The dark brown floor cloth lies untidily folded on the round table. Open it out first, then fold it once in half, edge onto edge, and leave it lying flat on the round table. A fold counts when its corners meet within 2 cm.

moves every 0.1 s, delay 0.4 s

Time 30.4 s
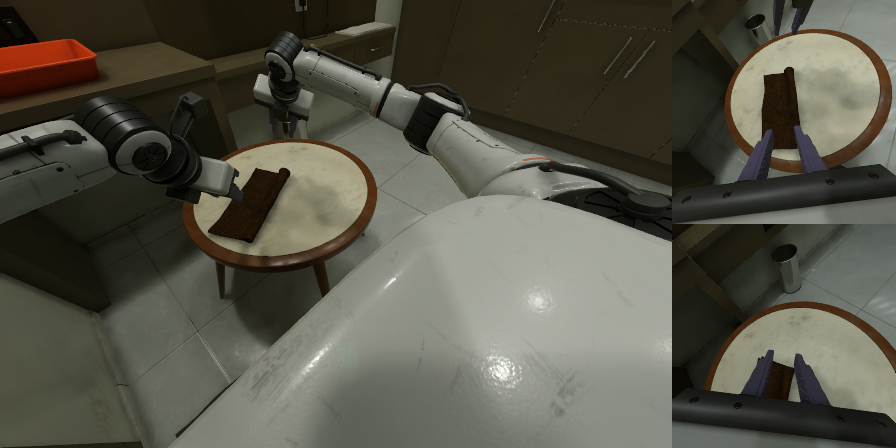C548 R463586417477581554595531493038e543547347 L442586348495581559598516485038e412526242

hold
hold
hold
hold
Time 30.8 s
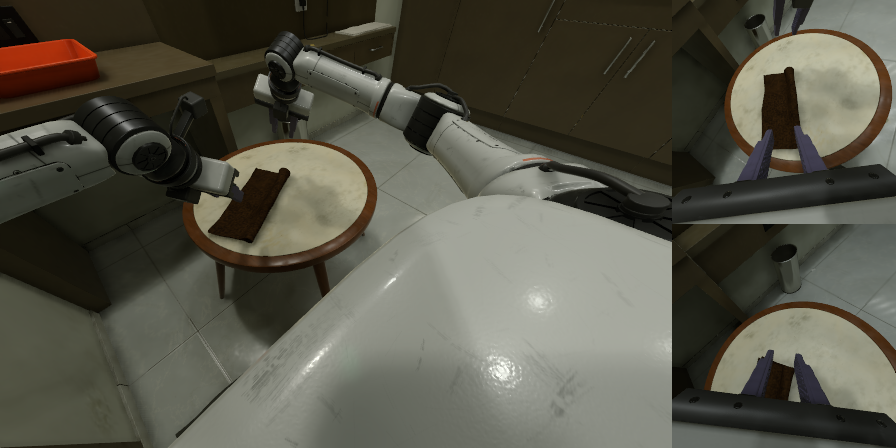C548 R463586417477581554595531493038e543547347 L442586348495581559598516485038e412526242

done
